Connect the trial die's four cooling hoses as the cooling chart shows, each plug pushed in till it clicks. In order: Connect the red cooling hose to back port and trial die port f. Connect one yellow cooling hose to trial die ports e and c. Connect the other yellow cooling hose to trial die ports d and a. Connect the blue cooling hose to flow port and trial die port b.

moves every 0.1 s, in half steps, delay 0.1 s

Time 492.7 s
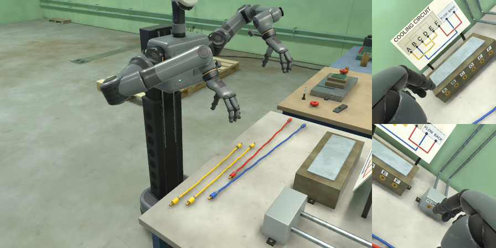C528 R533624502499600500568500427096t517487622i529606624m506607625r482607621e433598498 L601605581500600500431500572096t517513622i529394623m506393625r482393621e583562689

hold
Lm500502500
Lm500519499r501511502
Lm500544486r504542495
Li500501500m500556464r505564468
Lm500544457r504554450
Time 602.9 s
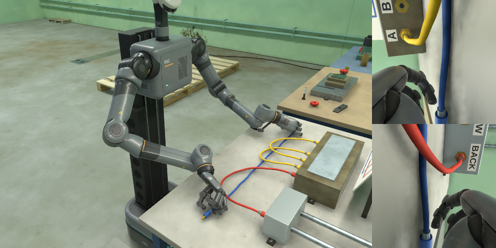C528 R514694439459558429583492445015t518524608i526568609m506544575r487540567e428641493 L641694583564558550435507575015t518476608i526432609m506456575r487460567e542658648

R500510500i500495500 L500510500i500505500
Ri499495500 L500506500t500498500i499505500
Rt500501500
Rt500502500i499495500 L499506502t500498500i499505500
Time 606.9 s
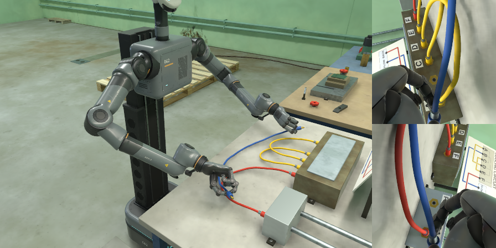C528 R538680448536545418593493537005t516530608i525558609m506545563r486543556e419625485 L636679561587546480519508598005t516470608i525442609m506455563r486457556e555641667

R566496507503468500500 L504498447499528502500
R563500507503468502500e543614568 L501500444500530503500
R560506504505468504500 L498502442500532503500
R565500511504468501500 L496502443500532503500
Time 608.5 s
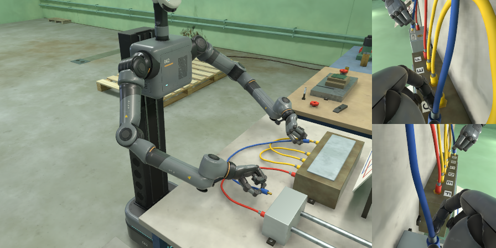C528 R565681452567551446567492574005t517530608i525558609m506545563r486543556e442645495 L635680536568550445559509581005t517470608i525442609m506455563r486457556e570632649

R509512495507486511500t501507498 L506510489508514509500
R509520495507490508500 L509516489508512506500
R509524495503494505500 L507522491505508504500t502492496i499508495
R508522493 L508522493t502493497i499507496
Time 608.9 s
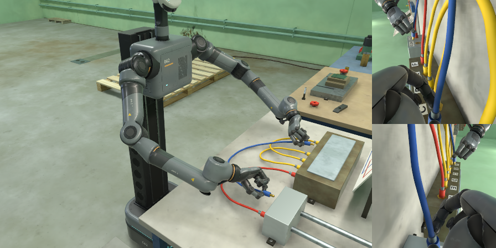C528 R567684451568557454561492579005t517530608i525558609m506545563r486543556e448643494 L636683534560556442565508575005t517470608i525442609m506455563r486457556e573629643

R511516493 L508518493502500501500
R508510493 L508510493
R507502495 L508504493
hold
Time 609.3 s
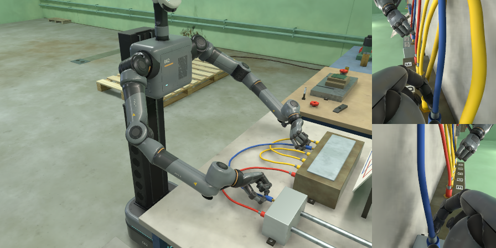C528 R569688450568557454560492579005t517530608i525558609m506545563r486543556e452644495 L638686533559557442566508575005t517470608i525442609m506455563r486457556e573630638

hold
hold
hold
R502500497t502508497 L502498497500504500500t502492497i499508495
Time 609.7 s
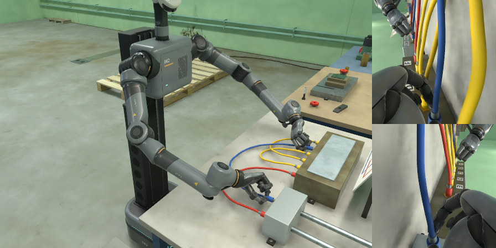C528 R569687449568557454560492579005t517530608i525558609m506545563r486543556e452643494 L638686533559557443565508575005t517470608i525442609m506455563r486457556e573630638

R508500493 L507496495500508500500
R512498492505500504500 L511496493503506502500
R510496490508498509500i499492496 L511496493506504505500
R509492489508496512500 L511494493507504508500
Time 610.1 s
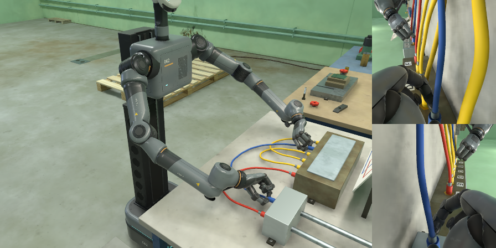C528 R571687448566561456560492579006t518530608i525558609m506545563r486543556e456641493 L640686531555559441569508572005t517470608i525442609m506455563r486457556e574628634

R509492489507496511500t501509496i499492495 L512494492507504508500
R507494491504498508500t501511496i499490494 L511496493t501490496i499509494
Rt501513495i499488493 Lt501488495i499511493
Rt501514494i499487492 Lt501486494i499513492
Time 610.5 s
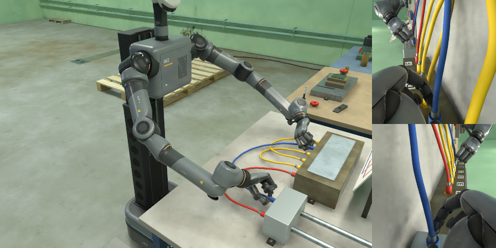C528 R572686447563566460559492580005t518530608i525558609m506545563r486543556e459638491 L641685531552563442570508571006t518470608i525441609m506455563r486457556e575626630

R507500495t502516493i499486491 Lt502485494i499514492
Rt503520490i499482488 Lt503480491i499518488
R509502492500496500500t504526486i498478483 L508502493t504474486i498523483
R507500491502492501500t504526485i498477482 L509500492498502499500t505473485i498523482
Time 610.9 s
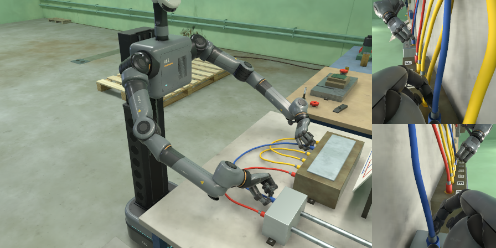C528 R572687446563566460558493581005t517530608i525558609m506545563r486543556e460637491 L641685530552563442570508571005t517470608i525442609m506455563r486457556e575626629

R510498490t504527485i498476482 L509500489i498524481
R516500490 L513500487498500499500
R518502486 L515500484
R521502486t505527485 L519502482501500498500
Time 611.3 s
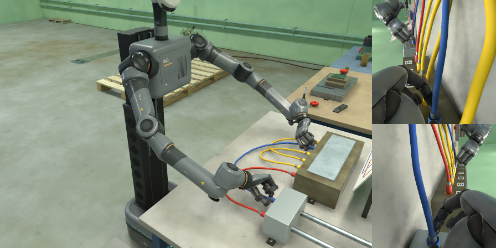C528 R572686446564567462556492582005t517530608i525559609m506545563r486543556e464636491 L642685530552562441570508571005t517470608i525442609m506455563r486457556e574627627

R522502485492500504500 L521502481507500495500t505473484i498524482
R524504483485500509500 L522502479512500489500
R524504483484500513500 L521504481516500487500
R522502485484500513500 L519500482516500487500
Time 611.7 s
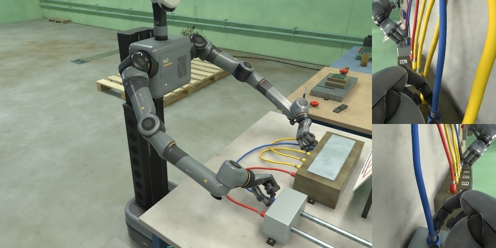C528 R574686445560568457557502582005t518530608i525559609m506545563r486543556e465634490 L643685529556562446570498571005t517470608i525441609m506455563r486457556e575625625

R522504482489500507500 L521500481509500492500
L521502483
hold
hold
R517504485t501515493i499486492 L517502485t502485493i499514492
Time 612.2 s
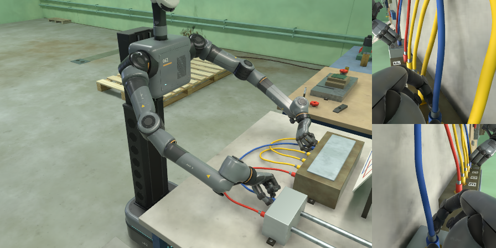C528 R574686445558568454556507582005t518530608i525559609m506545563r486543556e465633489 L643685529558563448570493571005t518470608i525441609m506455563r486457556e576624625

R512504489t500499500i500499500 L514502488t500500501i500501500
R506504492i500501500 L509502492t500501500i500499500
R502504497t500498500i500502500 L505502497t500502500i500498500
R498504499t500497500i500503500 L500504500t500503499i500498500
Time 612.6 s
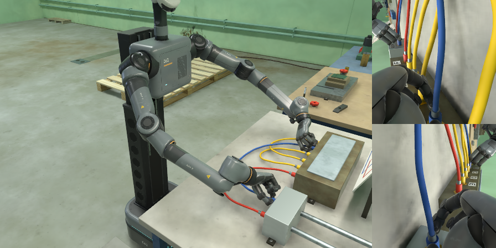C528 R574686445558567454556507582007t518529608i525560609m506545563r486543556e463633488 L643685528559562448570493571007t518471608i525440609m506455563r486457556e577623627

R494502501t500497500i500503500 L496500505t500503500i500498500
R495490503t500493500i501509500m500499504r500499504 L495490506t500508501i501491500m500501504r500501504
R493480505t500498500i501506500m500500506r500498506 L493480505t500503500i501495500m500500506r500501505
R487464510t499494500i501508500m500500506r500497507 L488466508t500506500i501491500m500501507r500501505
